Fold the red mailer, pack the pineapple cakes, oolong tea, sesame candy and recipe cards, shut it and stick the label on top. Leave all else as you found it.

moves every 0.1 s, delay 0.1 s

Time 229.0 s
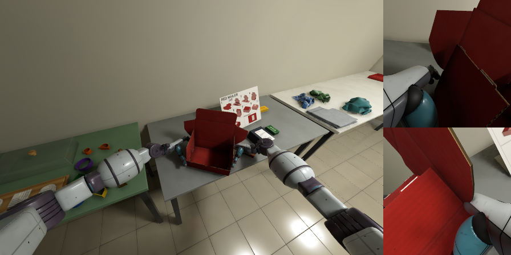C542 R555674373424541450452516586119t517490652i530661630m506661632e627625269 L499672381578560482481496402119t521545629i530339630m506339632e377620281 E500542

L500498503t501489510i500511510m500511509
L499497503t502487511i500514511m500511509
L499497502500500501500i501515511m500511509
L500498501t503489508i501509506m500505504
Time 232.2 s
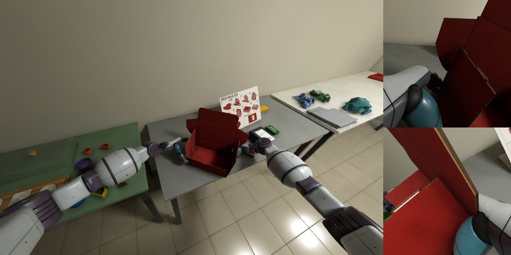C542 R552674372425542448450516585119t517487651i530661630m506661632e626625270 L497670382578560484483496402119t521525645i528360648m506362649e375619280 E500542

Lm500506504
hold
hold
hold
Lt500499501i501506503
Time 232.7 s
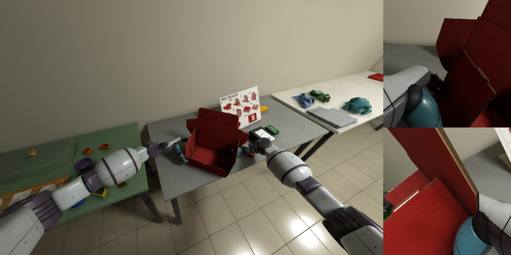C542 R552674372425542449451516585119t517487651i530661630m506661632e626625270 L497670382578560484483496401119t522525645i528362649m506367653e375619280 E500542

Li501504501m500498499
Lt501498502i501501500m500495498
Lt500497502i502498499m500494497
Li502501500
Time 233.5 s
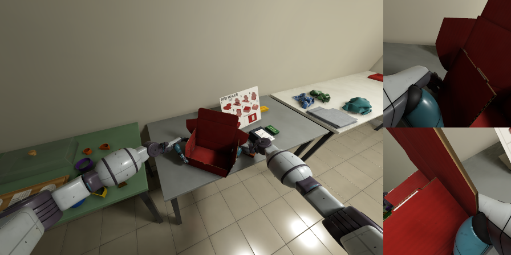C542 R552674373425542449450516585119t516487651i530661630m506661632e626625270 L497670382578560484483496402119t521523647i529360647m506361650e375619280 E500542

hold
R498500500 Li503504502
R496500500 Lt501497501i503504502
R495500501 Li503505503
R494500501
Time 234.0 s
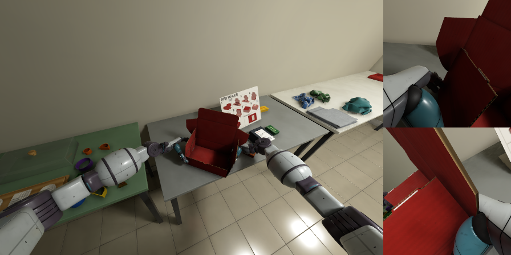C542 R552674373425541449450516585119t516487651i530661630m506661632e626625270 L497670382578560484483496402119t521523647i529360648m506361650e375618280 E500542

L503500499
R495501500 Li503506503
hold
R496500500
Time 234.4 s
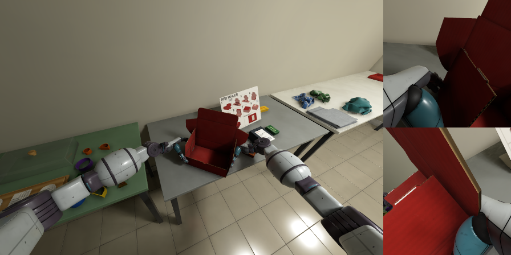C542 R551674373425541449451516586119t517487651i530661630m506661632e625626270 L496671382578560484483496402119t521522647i529360648m506361650e375619280 E500542

Li503506502
Lt502497501
R496500500 Li503506502
hold
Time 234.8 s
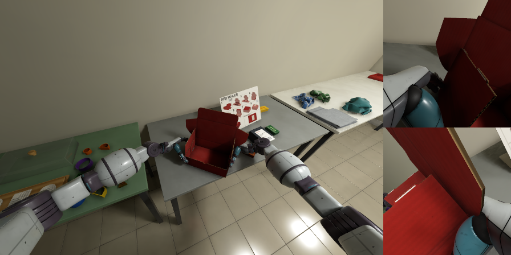C542 R551674373424541449451516586119t517487651i530661630m506661632e625626270 L496671382578560484483496401119t521522647i529361648m506361650e375619280 E500542

Li503507502
R497501500
hold
Li503507503
R497500500
Li504507504
hold
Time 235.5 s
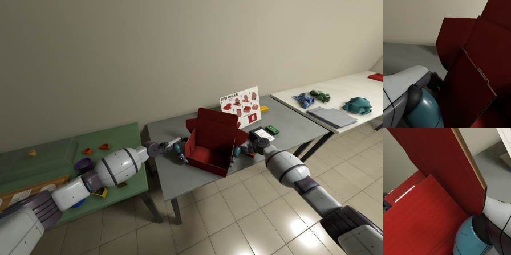C542 R551674373424541449451516586119t517486651i530661630m506661632e625626271 L496671382578560484483496401119t521522647i529361648m506361650e375619280 E500542

R496500500500499500500
R496499500501499501500 Li503508503
R495499501502498503500 Lt502497502
R495498501502498504500
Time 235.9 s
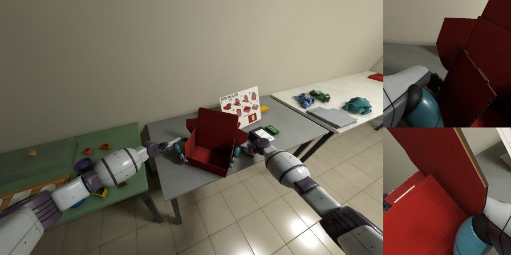C542 R550674373424540449451514586119t517485651i530661630m506661632e624627270 L496670382578560484484496401119t521522647i530362649m506361650e375619280 E500542

R495498501502499504500
R496498500502499504500
R498498500501501503500 Lt502496501i503508502
R501499501500506501500
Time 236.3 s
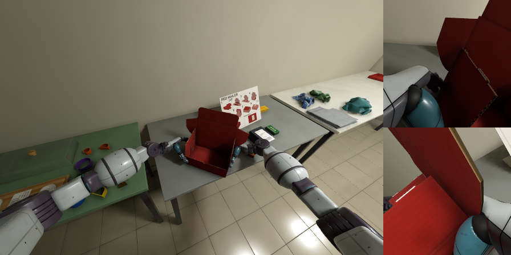C542 R550673374422537450449509586119t516483650i530661630m506661632e622628270 L496670382578560484483496401119t522523647i530362649m506361650e375619280 E500542

R503499502500511500500 Li502508502
R503500503500513500500
R503500503500514500500 Li501507503
R499500499500498500500 L500500500500500500500i501507503
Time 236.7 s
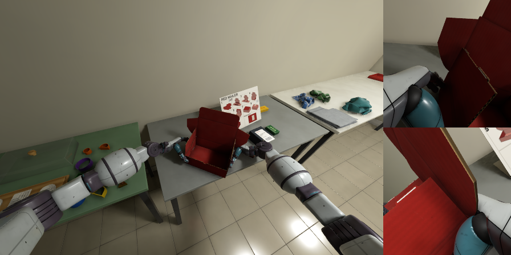C542 R551673375416537459460509591119t514481649i531659631m506661632e625629264 L496670382578560484483496402119t522521647i531362648m506361650e375619280 E500542

R497500498 Lt500499500
hold
Li501505502
Lt500501500i500504502
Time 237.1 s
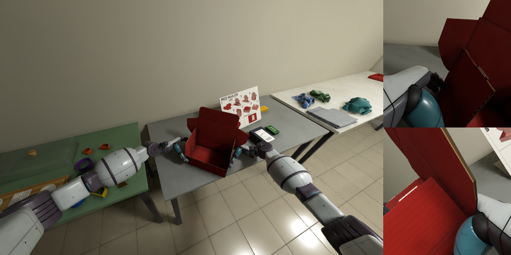C542 R551673374417537457458509590119t515484650i531659631m506661632e624629265 L496670383578560485484496401119t523520647i531364649m506361650e375619280 E500542

Lt500501500
R500500501500504500500
R501500503500507500500 Lt499501500i501504501
R503500502500511500500 Li501504501
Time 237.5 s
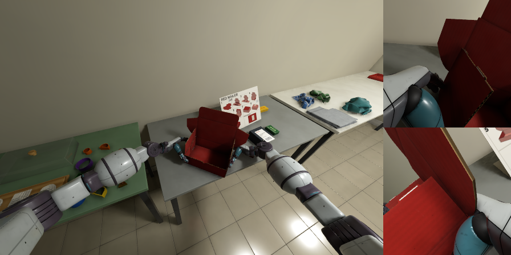C542 R551673374416537460460509591119t515484650i531659631m506661632e625630263 L496670383578560485484496401119t522521647i530363650m506361650e375619280 E500542

R505500501500514500500 Li501503501
R506500501500516500500
R506500502500517500500
R505499502500517500500 Li502504502
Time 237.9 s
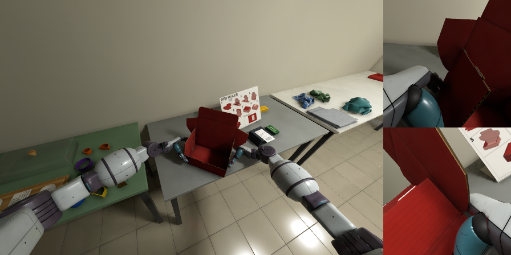C542 R553673376410537476477509597119t514483650i531659631m506661632e629631253 L496670383578560485484496401119t521522647i529361648m506361650e375619280 E500542

R505500501501517500500 Li503505502
R505498501503518500500
R507497500505519499500 Li503507503
R507495499506520498500 Li503509503
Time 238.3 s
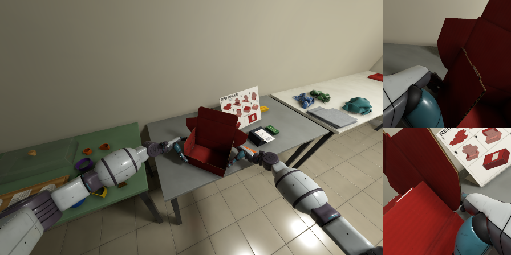C542 R556673377407537494497507600119t513482649i531659631m506661632e631631245 L496670383579560485485496401119t521522647i529359647m506361650e375619280 E500542

R506495499506520497500
R505495499506520498500 Li503510504
R505496499507519498500 Li504511505
R503497499505514499500 Li504512505
